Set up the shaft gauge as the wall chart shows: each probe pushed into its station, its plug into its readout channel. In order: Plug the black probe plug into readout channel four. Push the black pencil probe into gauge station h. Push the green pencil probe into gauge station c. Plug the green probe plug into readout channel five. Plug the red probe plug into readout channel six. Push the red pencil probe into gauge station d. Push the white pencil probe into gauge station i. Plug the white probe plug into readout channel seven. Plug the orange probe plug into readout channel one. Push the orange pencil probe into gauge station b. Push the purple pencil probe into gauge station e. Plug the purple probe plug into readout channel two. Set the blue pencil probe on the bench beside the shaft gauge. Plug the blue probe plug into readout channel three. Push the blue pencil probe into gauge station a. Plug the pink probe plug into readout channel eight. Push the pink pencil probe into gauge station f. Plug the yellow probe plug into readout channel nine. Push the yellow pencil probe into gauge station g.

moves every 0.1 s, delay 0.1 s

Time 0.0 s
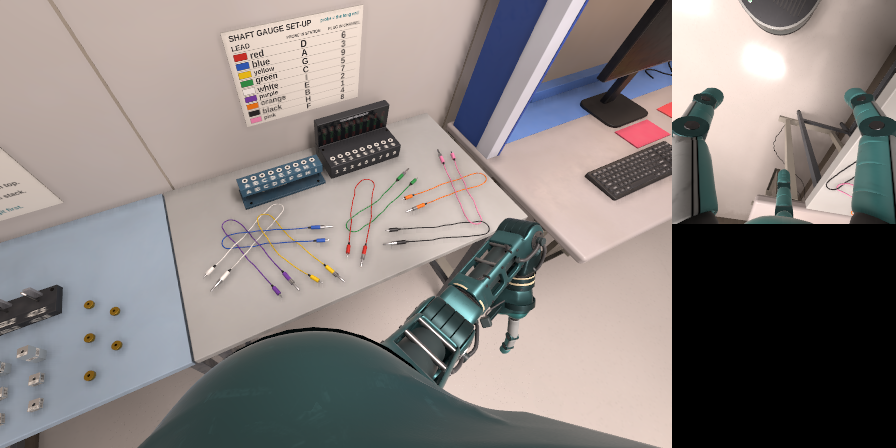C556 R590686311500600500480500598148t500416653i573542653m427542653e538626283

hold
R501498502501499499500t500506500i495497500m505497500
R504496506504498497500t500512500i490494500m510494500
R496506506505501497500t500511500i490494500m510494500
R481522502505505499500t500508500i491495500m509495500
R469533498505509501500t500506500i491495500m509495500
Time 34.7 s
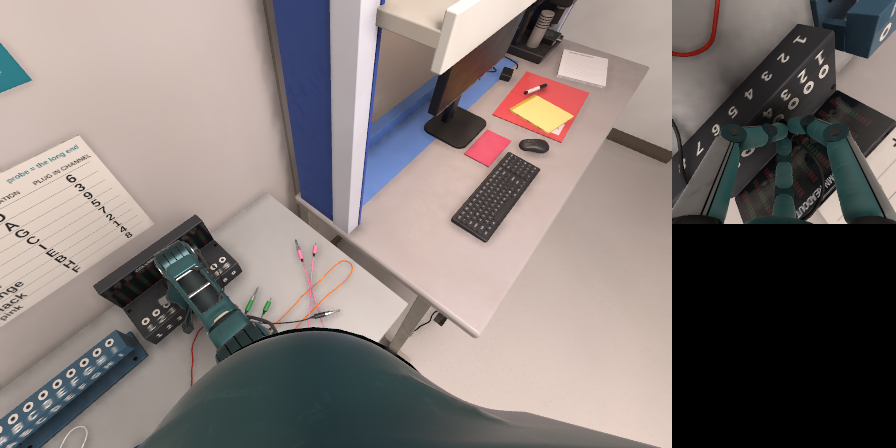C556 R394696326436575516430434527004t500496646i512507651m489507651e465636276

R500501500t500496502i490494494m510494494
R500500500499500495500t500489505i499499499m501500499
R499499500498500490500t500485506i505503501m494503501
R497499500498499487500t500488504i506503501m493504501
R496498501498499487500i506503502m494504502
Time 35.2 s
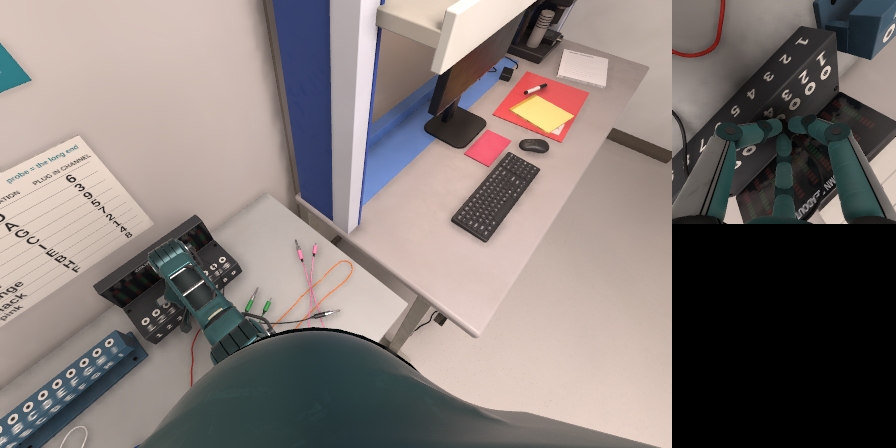C556 R394696326443581514424442528017t500483651i515508651m486508651e459632278

R495498502499500488500i503502501m497502501
R495498501499500488500i501500500
R495498501498500487500m501500500
R495497502498499488500
R497498501499499493500
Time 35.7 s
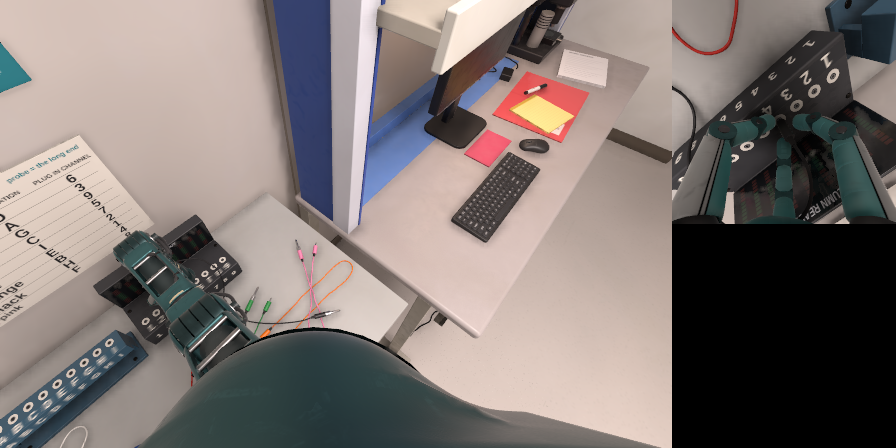C556 R392696327464593511412462529025t500479652i518510652m482511653e445617286

hold
R501500499
hold
hold
hold
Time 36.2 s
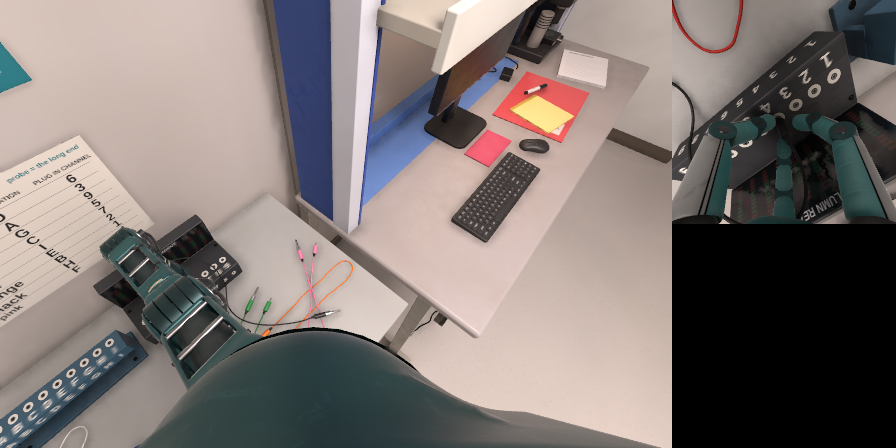C556 R392695327467594510411466529025t500479652i518510652m482510653e444615286

hold
Rt500505500i496498500m505497500
hold
Rt500505500i496498500m505497500
Rt500505500i496498500m505497500
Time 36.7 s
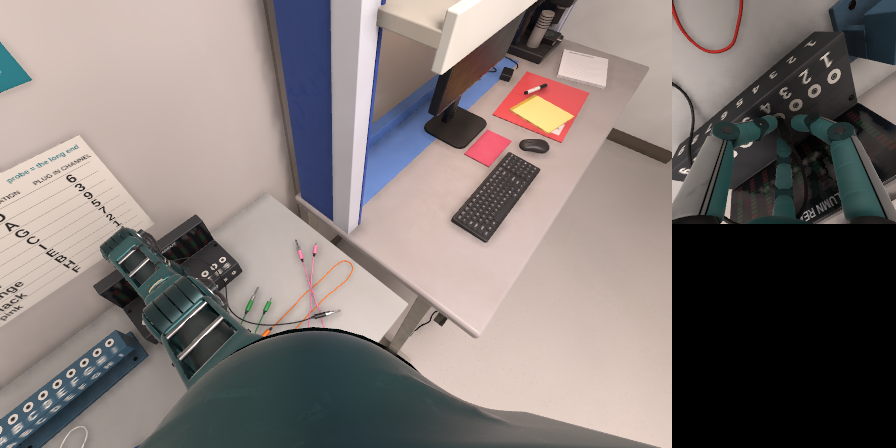C556 R392695327467594510411466529017t500483652i515509652m486508653e444615286

Rt500505500i496498500m505497500
Rt500501500i496498500m503498500
Rt500501500i499500500m502499499
Rt500513493i485492491m516491489
Rt500524486i472484479m529483477
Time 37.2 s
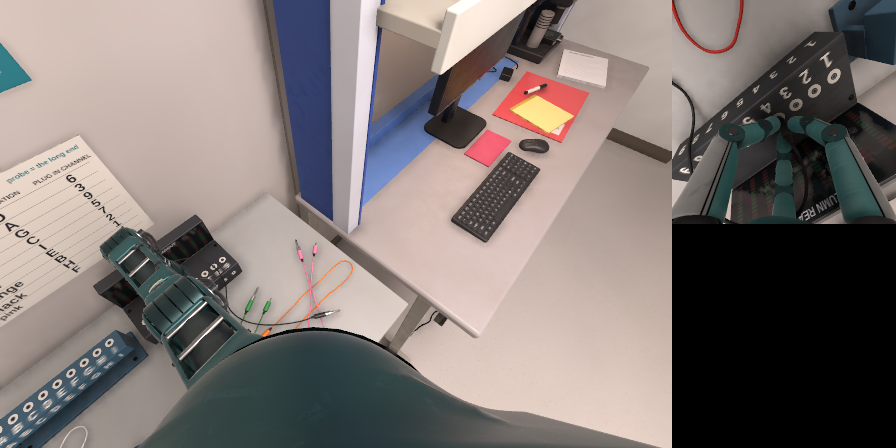C556 R392695327467594510411466529011t500486653i512507653m489507653e444615286

Rt500531478i464479467m537478465
Rt500528482i467481472m534480470
Rt500523486i473484479m529483477
Rt500521487i475485480m528484479
hold
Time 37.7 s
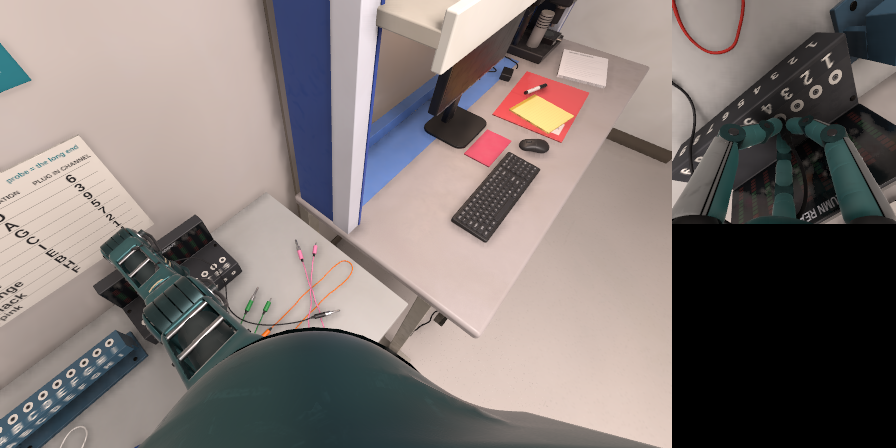C557 R392696326468594510410466529007t500488652i510506652m490506652e444615286

Rt500523486i473484479m529483477
R499501501t500527483i468482473m534481471
R500504501t500530480i466480469m536479467
R500508501
R500511501
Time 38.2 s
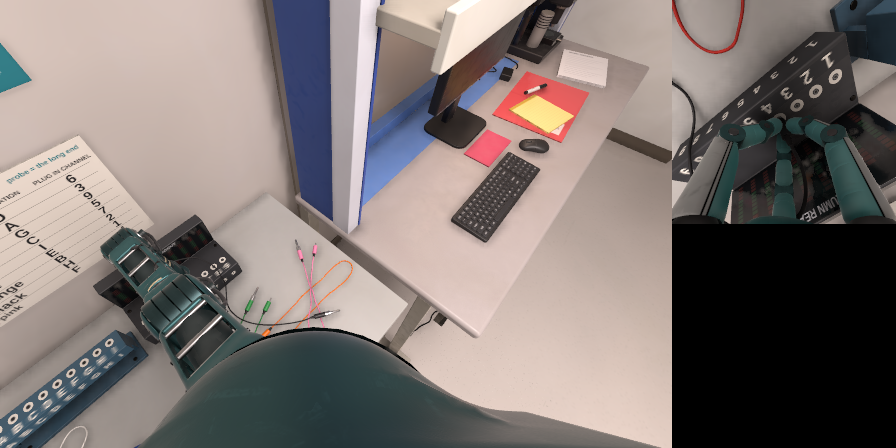C556 R392696327467594510411466529006t500489652i510506651m490506652e442613288

R499513501t500529480
R500513500e487475510
R500510500e490479508
Re496492503
hold
